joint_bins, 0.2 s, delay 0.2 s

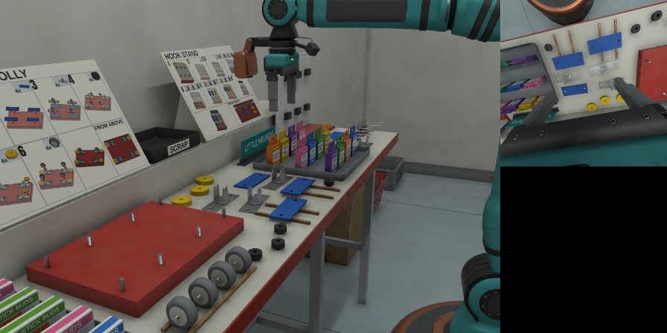R joints -6 -6 94 0 92 6, 592 52 252, 0 0 -100, 0 100 0, 110. Base. Camera 168 1131 447, 41 -86 -30, -90 -43 -2

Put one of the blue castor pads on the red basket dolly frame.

128 128 128 128 128 128 255 135 124 128
